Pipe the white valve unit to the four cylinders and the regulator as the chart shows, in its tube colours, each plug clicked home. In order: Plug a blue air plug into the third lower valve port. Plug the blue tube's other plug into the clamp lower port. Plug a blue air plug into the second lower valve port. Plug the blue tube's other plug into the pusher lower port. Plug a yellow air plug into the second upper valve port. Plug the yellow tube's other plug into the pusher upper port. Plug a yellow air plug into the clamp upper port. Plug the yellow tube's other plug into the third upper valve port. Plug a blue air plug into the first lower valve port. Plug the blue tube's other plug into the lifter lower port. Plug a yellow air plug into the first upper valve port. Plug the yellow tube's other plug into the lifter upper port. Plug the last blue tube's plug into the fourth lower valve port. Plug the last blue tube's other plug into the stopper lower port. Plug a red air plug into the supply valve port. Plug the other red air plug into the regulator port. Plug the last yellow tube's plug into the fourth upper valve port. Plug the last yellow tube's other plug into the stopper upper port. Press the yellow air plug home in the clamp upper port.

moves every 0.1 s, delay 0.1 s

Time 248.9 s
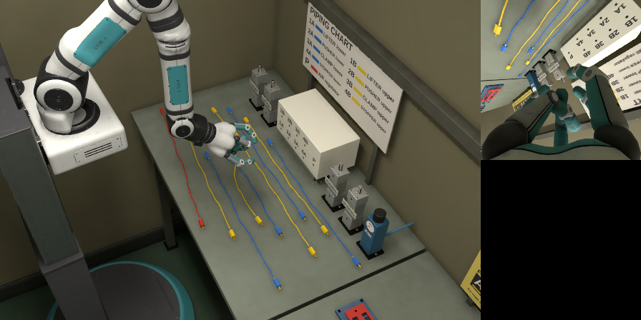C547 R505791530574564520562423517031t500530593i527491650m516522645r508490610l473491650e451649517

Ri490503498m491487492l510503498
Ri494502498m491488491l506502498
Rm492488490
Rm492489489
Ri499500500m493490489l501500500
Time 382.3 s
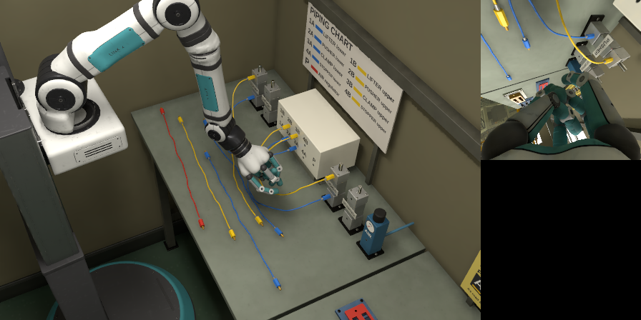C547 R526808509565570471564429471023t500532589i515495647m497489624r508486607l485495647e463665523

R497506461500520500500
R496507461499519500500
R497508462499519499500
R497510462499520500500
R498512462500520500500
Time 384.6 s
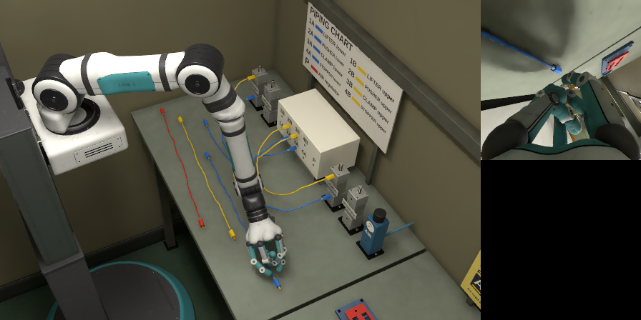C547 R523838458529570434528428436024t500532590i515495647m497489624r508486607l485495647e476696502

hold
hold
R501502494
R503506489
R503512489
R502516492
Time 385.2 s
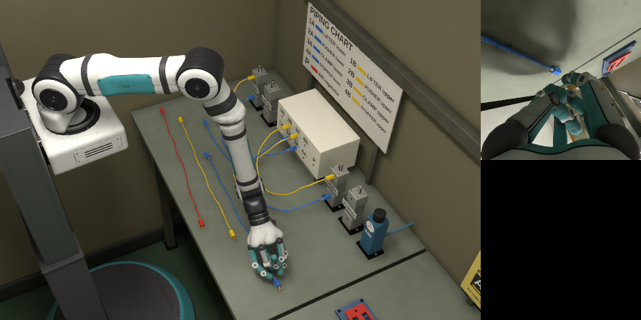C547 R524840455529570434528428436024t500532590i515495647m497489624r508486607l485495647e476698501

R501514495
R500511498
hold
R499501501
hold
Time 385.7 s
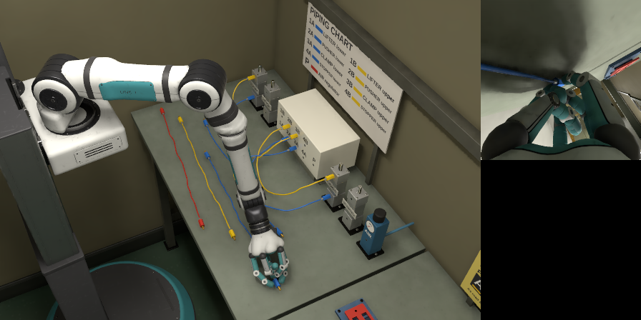C547 R525846453529570434528428436023t500532589i515495647m497489624r508486607l485495647e477705499

hold
Ri492503499l507503499
Ri487504493l513504494
Ri486505492l513504493
Ri484504490l516504490
Ri484502490l516502490
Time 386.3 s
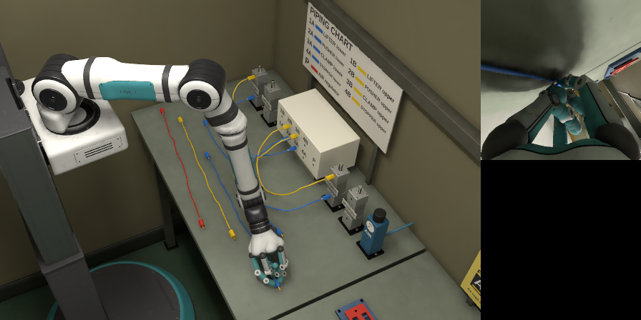C547 R525846454529570434528428436024t500532590i510499645m497489624r508486607l490498645e477704499

Ri484501490
Rl516501490
hold
hold
R498489503
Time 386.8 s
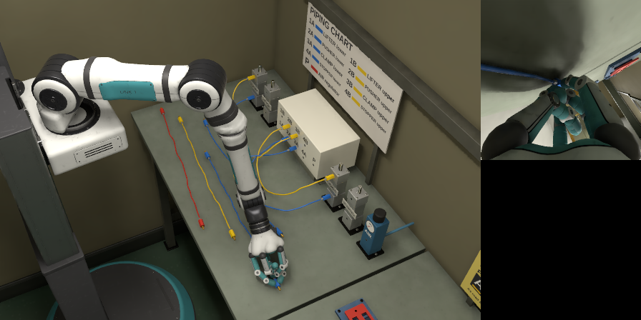C547 R525846454529570434528428436024t500532589i509499645m497489624r508486607l490499645e477704499

R497480507
R494473519
R490472531499499500500
R488474541499495500500
R486480546500491501500
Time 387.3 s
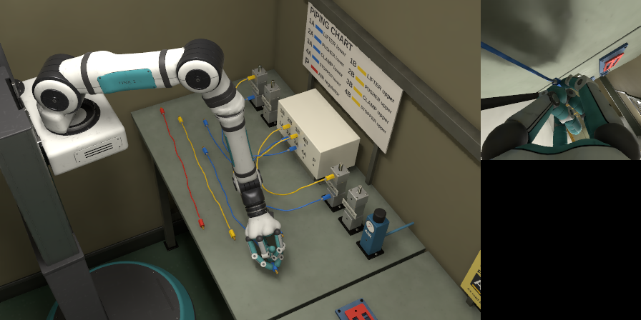C547 R522835463530569435529428437024t500532590i509499645m497489624r508486607l490499645e476694505

R486484547501486501500
R487487545501483500500
R487490544501481500500
R487492544501481501500
R488493543501481501500
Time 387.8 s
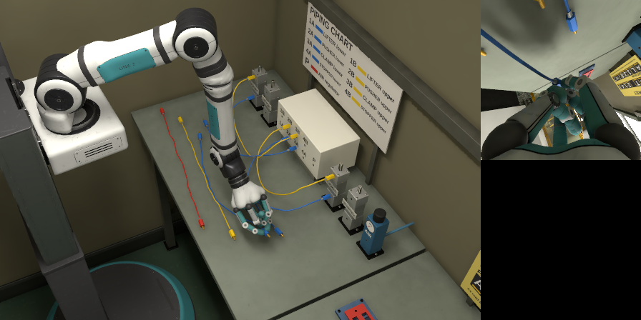C547 R516828488547570447546429447024t500532590i509499645m497489624r508486607l490499645e473683519

R489493543501481501500
R489494543501481501500
R489495544501480501500
R490496544501480501500
R491496543501481501500
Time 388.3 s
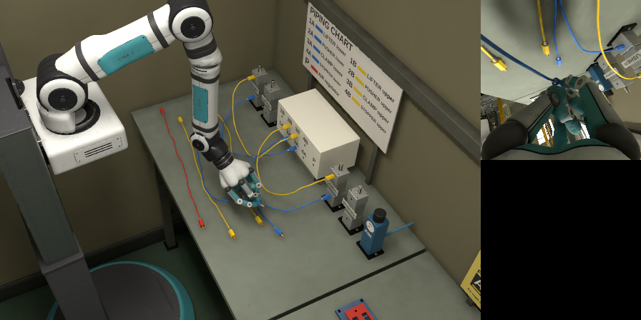C547 R510825513561572467564431466024t500532590i509499645m497489624r508486607l490499645e468678531

R492496544501481501500
R493496544501481501500
R494497544501480501500
R495497544501480501500
R496498543501481501500
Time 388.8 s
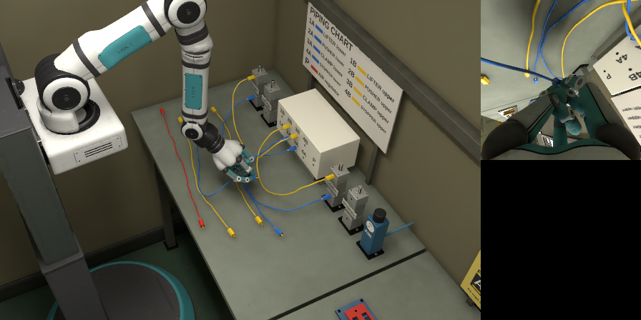C547 R507823537567573490573432490024t500532590i509499645m497489624r508486607l490499645e464676542

R498498544500481501500
R500498544500480501500
R502498544501480501500
R505498544501481501500
R509499545500481501500
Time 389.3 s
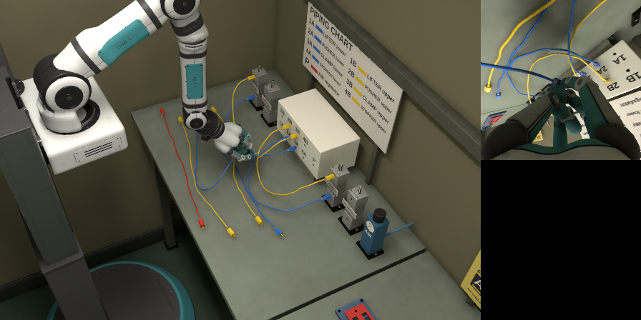C547 R506823562565575514573433516023t500532589i509499645m497489624r508486607l490499645e460674549

R515500546500483501500
R520500546501487501500
R526500541501492501500
R529501535500496500500
R527501525
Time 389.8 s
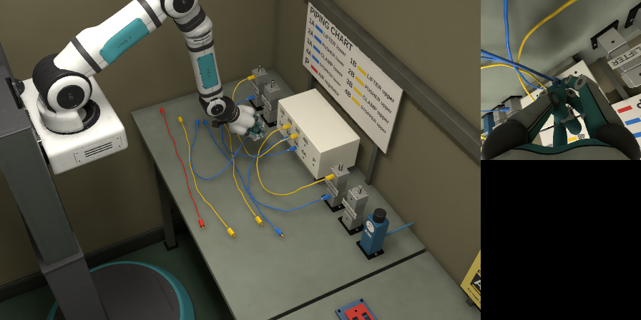C547 R517823586559576528568434532024t500532590i509499645m497489624r508486607l490499645e458677554

R522500516
R513500507
hold
hold
hold
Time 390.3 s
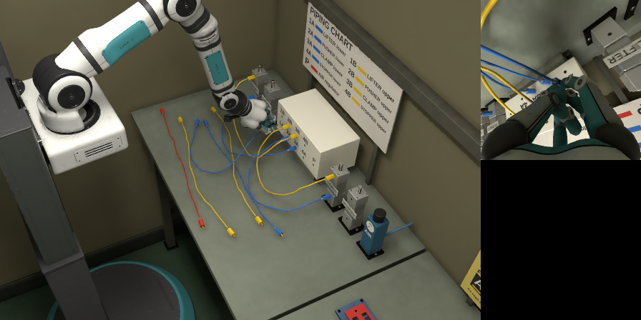C547 R525824593559575528568434533023t500532589i509499645m497489624r508486607l490499645e459681556

hold
hold
R500499498
R500499497
hold
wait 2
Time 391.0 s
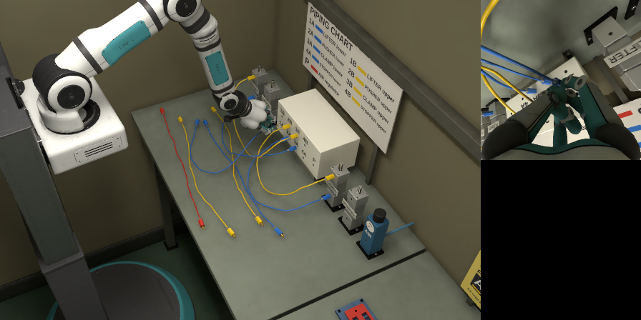C547 R525824592559575528568434533024t500532590i509499645m497489624r508486607l490499645e459681556

hold
R501506502500499502500
R502512505499499504500
R503516507499499504500
R504515507499499503500
R505511505
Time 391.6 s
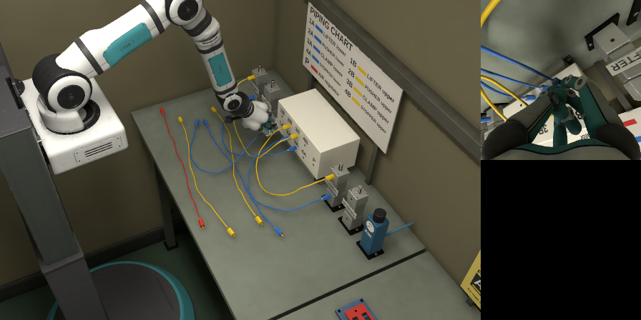C547 R526829595556578528570437534024t500532590i509499645m497489624r508486607l490499645e460684557

R506504503
R506501502
R506499501500500500500
R505498501
R505498501
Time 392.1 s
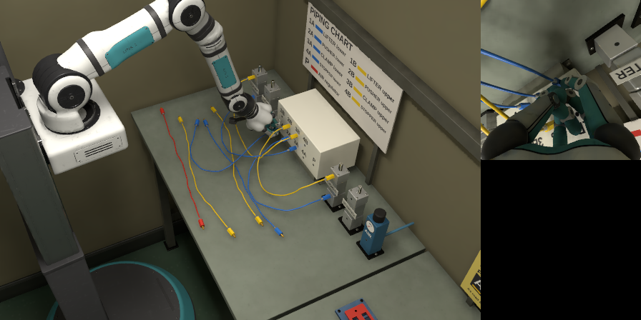C547 R529832597555579528571439535023t500532589i509499645m497489624r508486607l490498645e461688558

R505498502
R506497502
hold
hold
hold
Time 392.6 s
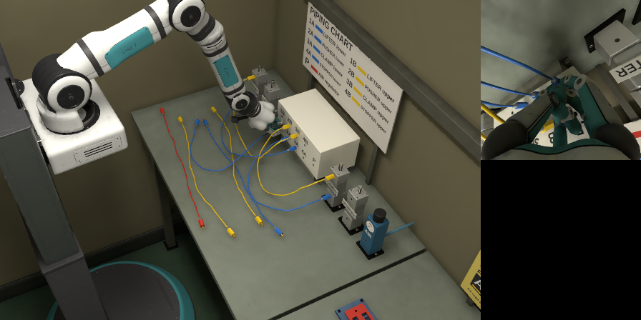C547 R530832598554579527571439535024t500532590i509497645m497489624r508486607l490496645e461689558

Ri507498500l493498500
hold
Ri508498500l492498500
Ri506498501l494499501
Ri502500501l499500501
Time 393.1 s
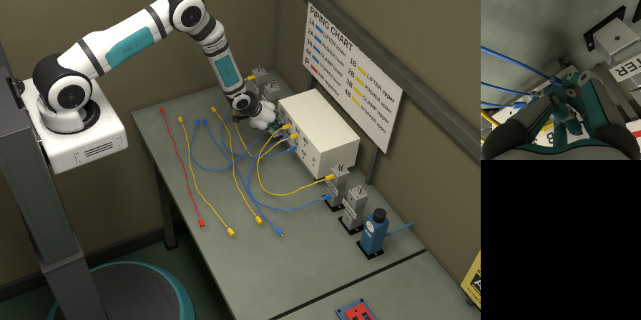C547 R531831598555579528571439535024t500532589i516495645m497489624r508486607l484494645e461689558

Ri499500501l501501501
Ri498501501l502501501
hold
hold
R495499496501500498500
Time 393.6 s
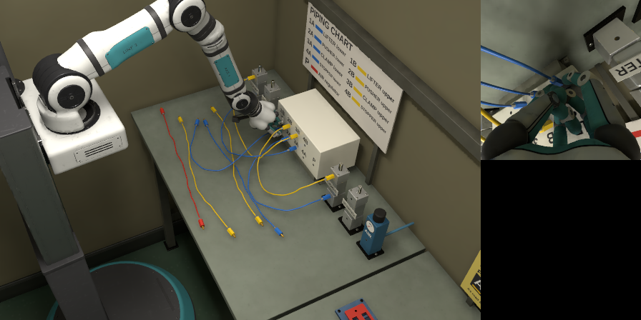C547 R531831598555579528571439535024t500532590i516495646m497489624r508486607l484495646e461689558

R489500493502500496500
R486501492503501495500
R487501493503501495500
R489504494503500495500
R493507495502500495500
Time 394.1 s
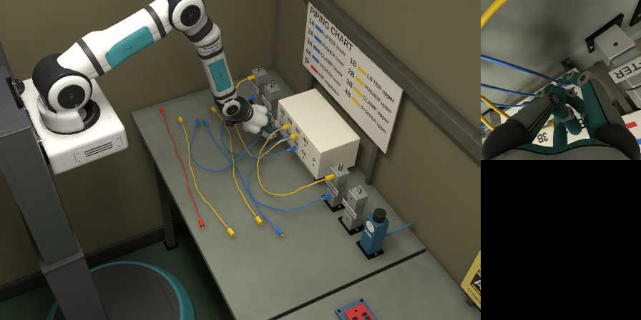C547 R526832595561574530566432532024t500532590i516495646m497489624r508486607l484495646e461689558

hold
R499501499
hold
hold
Ri492502499l508502499
hold
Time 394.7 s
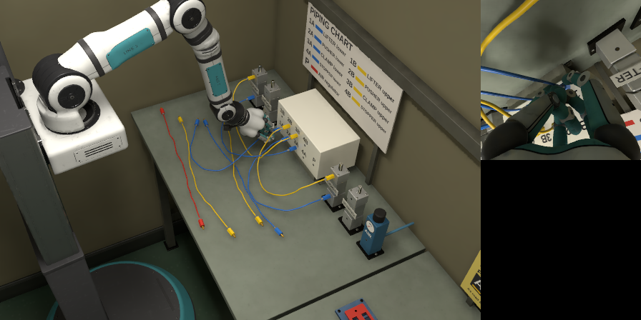C547 R524834595563571531564430531024t500532589i516495646m497489624r508486607l484495646e461691559

Ri493502499l507502499
Ri497501501l503501501
Rl502501501
Ri498501500
hold
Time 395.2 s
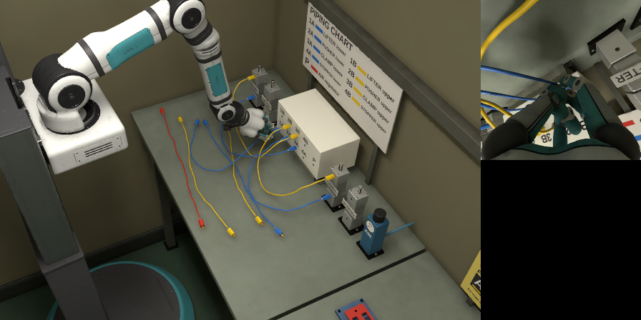C547 R524834595563571531564430531024t500532590i509497647m497489624r508486607l491497647e461691559

hold
hold
R506498501
R510498503
R510498504
R510497504i498504498l502504498
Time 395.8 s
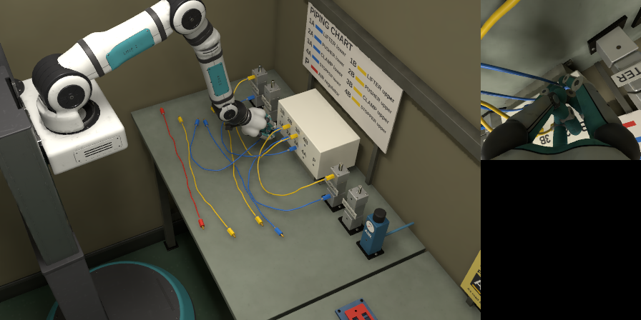C547 R526834595563572530564430531024t500532589i509494648m497489624r508486607l492495648e461692559

R511496505501500499500i497508497l502507497
R512496505i496513495l503512495
R512495505i494515495l504514495
R511495505i493515494l506515495
R511494504i493515495l506515496
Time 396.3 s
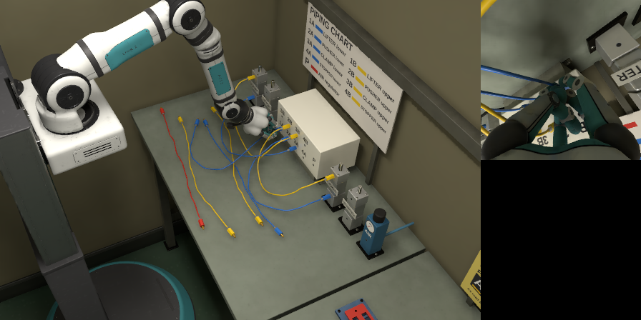C547 R527833596562572530565431532024t500532590i508496646m497489624r508486607l491496646e461692559

R511493504
R508494503
R504496501
R504497501
hold
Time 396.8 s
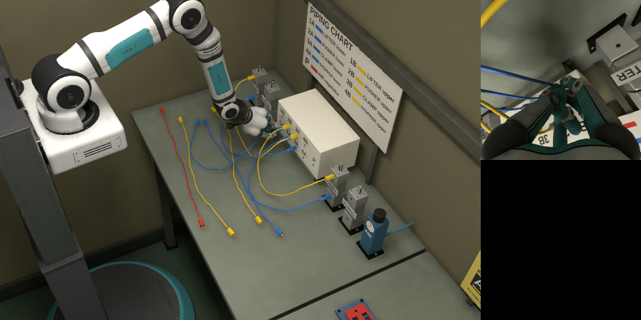C547 R526833596562572530565431532024t500532590i509500647m497489624r508486607l491500647e461691559

Ri498496499l502495499
Ri498493498l502492498
Ri498492498l502491498
Ri505496500l495495500
Ri508502501l492501501
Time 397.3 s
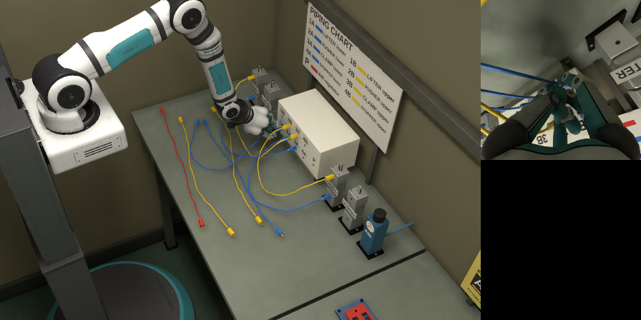C547 R528833596563571531564430531024t500532590i509490647m497489624r508486607l491490646e461691559

Ri511508502l489508502
Ri509510502l491510502
Ri502508501l499505501
Ri497500499l503499499
Ri495497498
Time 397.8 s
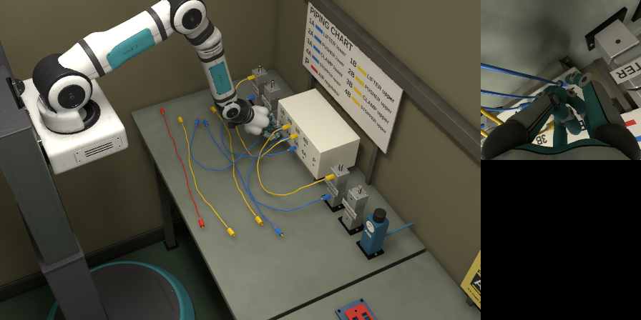C547 R528833596563571531564430531024t500532590i519500649m497489624r508486607l481498649e461691559

Ri497496498
Rl501499499
hold
Rl500499500
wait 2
R491492497
R482484496
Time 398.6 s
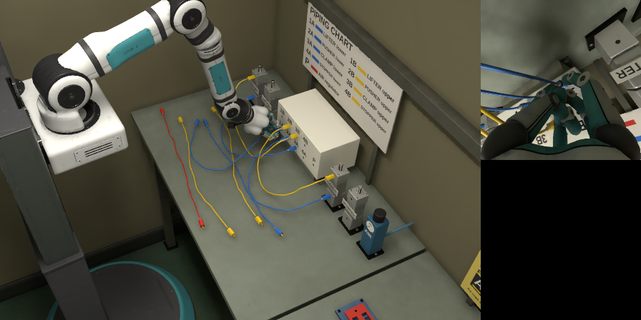C547 R528833596563571531564430531024t500532589i515496647m497489624r508486607l485495647e461691559

R471477498500496500500
R464475500500491500500
R460477504500486500500
R459480507501483500500
R458483509501481500500
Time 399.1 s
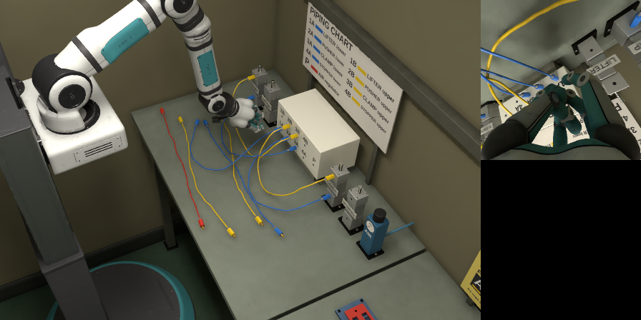C547 R513822597559571538560430538024t500532590i515496647m497489624r508486607l485495647e456678559

R458485510501481500500
R458488512501480500500
R457491514501480500500
R457494515501480500500
R457498515501480500500
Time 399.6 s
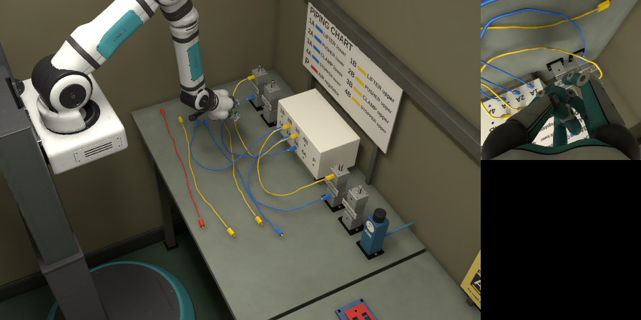C547 R490815604543571556543429556024t500532590i515496647m497489624r508486607l485495647e451670559

R458503515501480500500
R459508515501481500500
R461516514501481500500
R464524513501482500500
R471532511501486500500
